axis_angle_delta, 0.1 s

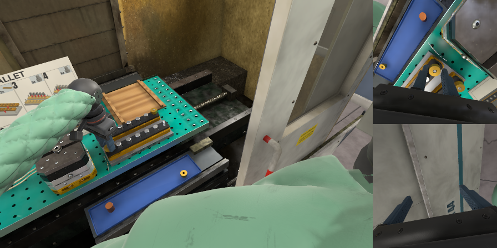R 240 -275 725, 81 8 -58, -57 -10 -81, 110. L 690 389 1019, 0 0 -100, 86 51 0, 30. Base. Camera 135 370 1568, 64 -32 -70, -49 -87 -4

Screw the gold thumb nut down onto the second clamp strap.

right rotation: 0.99 0.14 0.01 0.1
left position: 0.0 0.0 0.0; rotation: -0.82 0.52 -0.23 0.3; gripper: 0.0
base: 0.0 0.0 0.0
